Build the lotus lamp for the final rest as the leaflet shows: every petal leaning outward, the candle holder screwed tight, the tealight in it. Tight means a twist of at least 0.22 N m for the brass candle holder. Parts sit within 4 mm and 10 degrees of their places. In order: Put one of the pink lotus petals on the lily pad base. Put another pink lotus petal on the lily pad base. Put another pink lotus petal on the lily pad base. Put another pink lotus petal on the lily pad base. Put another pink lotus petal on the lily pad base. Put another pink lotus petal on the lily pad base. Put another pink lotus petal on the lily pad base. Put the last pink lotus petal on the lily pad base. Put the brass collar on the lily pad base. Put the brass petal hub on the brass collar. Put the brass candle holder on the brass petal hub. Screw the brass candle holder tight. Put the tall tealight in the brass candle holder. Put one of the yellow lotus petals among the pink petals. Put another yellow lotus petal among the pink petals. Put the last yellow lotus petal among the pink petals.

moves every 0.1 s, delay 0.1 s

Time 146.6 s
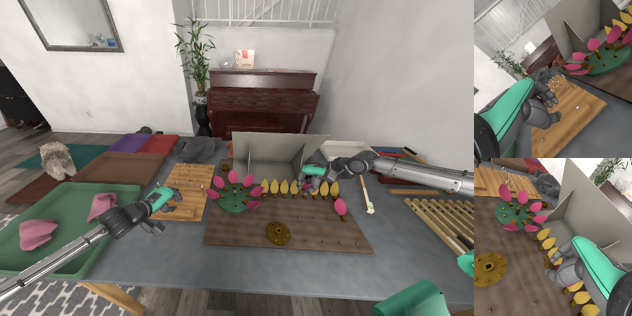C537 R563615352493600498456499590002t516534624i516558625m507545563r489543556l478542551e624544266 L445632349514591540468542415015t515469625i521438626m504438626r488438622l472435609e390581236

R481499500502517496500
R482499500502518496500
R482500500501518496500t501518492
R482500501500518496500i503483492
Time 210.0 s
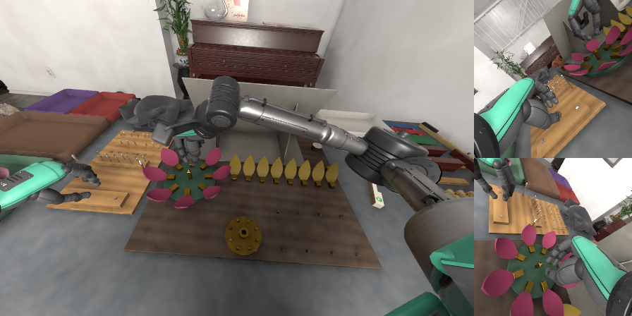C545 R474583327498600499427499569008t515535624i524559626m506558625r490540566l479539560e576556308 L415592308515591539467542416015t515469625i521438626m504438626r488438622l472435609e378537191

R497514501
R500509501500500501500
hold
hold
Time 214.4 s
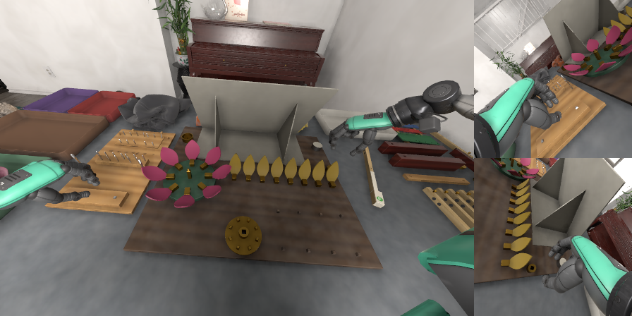C545 R594585347500600500417500556042t515518624i524575626m506576625r490540566l479539560e627532253 L415592308515591540467542416015t515469625i521438626m504438626r488438622l472435609e378536190

R497517495
R496522494
R496524494
R496524496
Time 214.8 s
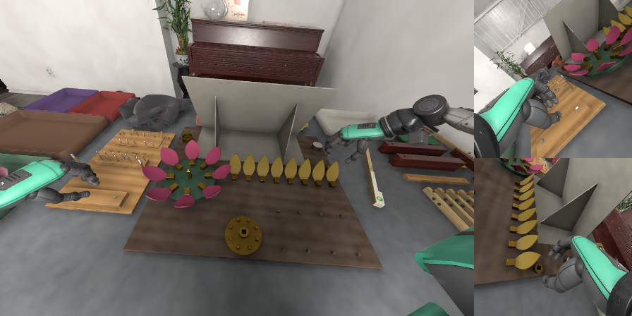C545 R592594344500600500417500556042t515518624i524575626m506576625r490540566l479539560e627532252 L415592308515591540467542416015t515469625i521438626m504438626r488438622l472435609e378536190

R497523498
R498522498
R500516499
R501509499
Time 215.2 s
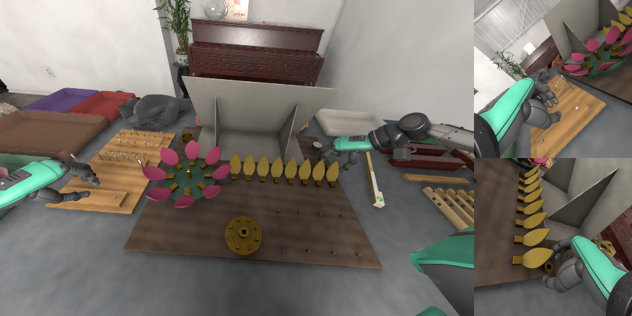C545 R591603344500600500417500556042t515518624i524575626m506576625r490540566l479539560e627532253 L415592308515591539467542416015t515469625i521438626m504438626r488438622l472435609e378536190

R501504499
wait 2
Rt500503500i500497500m500498500
Rt500509500i500491500m500492500
Rt500512500i500487500m500489500
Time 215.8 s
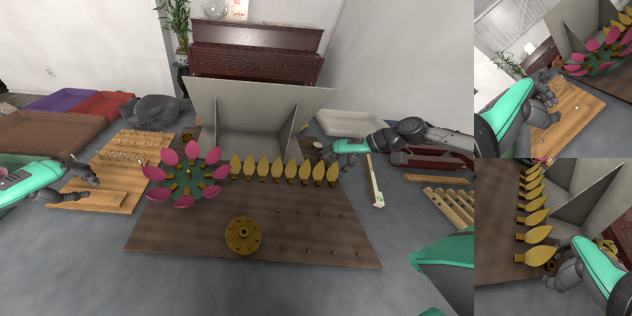C545 R591604343500600500417500556041t515519624i524574626m506575625r490540566l479539560e627533253 L415592308515591540467542416015t515469625i521438626m504438626r488438622l472435609e378536190

Rt500511500i500494500m500489500
Rt500503500i500494499m500496500
Rt500498500i500498499m500496500
Rt501511496i499493498m500495498r500500499l500500499
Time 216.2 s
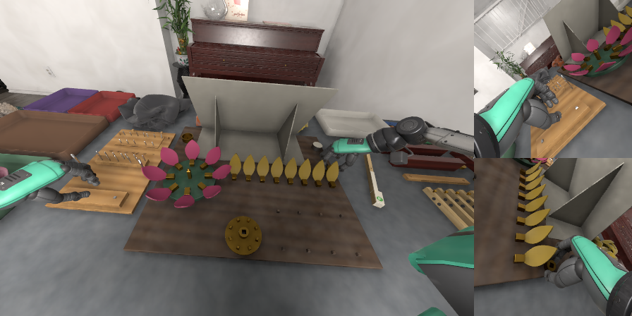C545 R591604343500600500417500556019t515529625i524564625m506564625r490540566l479539560e627533254 L415592308515591540467542416015t515469625i521438626m504438626r488438622l472435609e378536190

Rt503525491i498488497m500490496r500500497l500500497
Rl501500497
Rm500491496r500500497
Rt502520493r500500497l501501497
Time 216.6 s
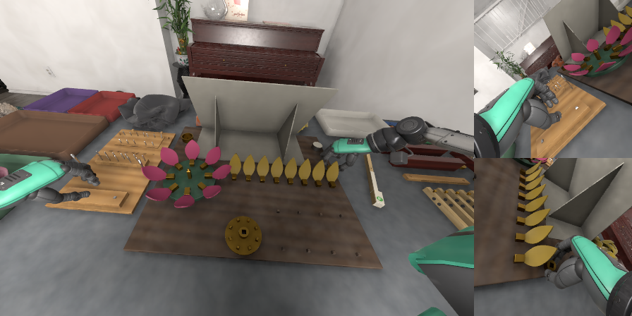C545 R591604343500600500417500556015t515531623i524562626m506562625r490540563l479539557e627533254 L415592308515591540467542416015t515469625i521438626m504438626r488438622l472435609e378536190

Rt502518494i498490496m499492496
Rt501517495i499491497m499493497r500500497l500500498
Rt501515495i499492497m500494497r500501497l500500498
R501497500t501514496m500494498l500500498
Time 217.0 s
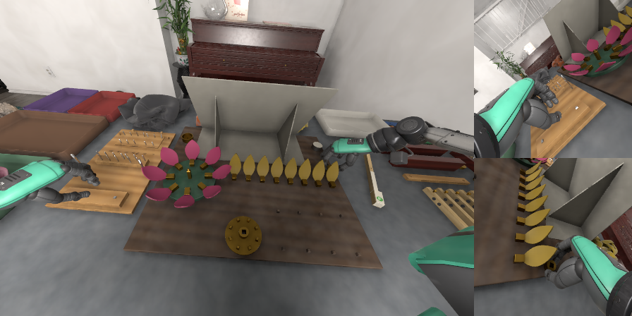C545 R591604343500600500417500556016t515531624i524562625m506562624r490540561l479540554e627533253 L415592308515591540467542416015t515469625i521438626m504438626r488438622l472435609e378536190

R501494501m500494498r500501497l500501498
R501489501
R501486500
R501485500r500501499l500501499
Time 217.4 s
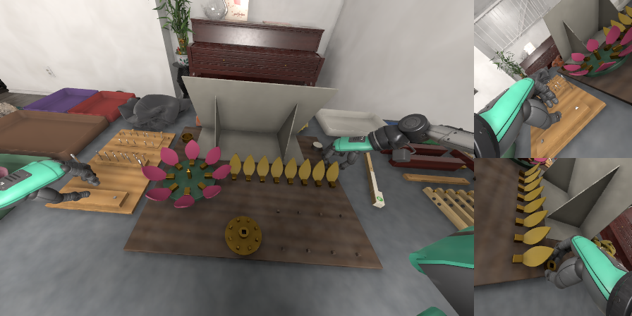C545 R592601344500600500417500556016t515531624i524562625m506563625r490541557l479540552e627532253 L415592308515591539467542416015t515469625i521438626m504438626r488438622l472435609e378536190

R501485500
R501486500
R501486501
R501490501
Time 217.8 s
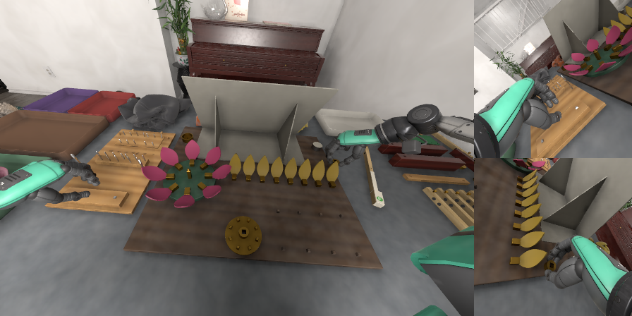C545 R592596344500600501417500556016t515531624i524562625m506563625r490542556l479541551e627531252 L415592308515591540467542416015t515469625i521438626m504438626r488438622l472435609e378536190

R501494501
hold
hold
hold
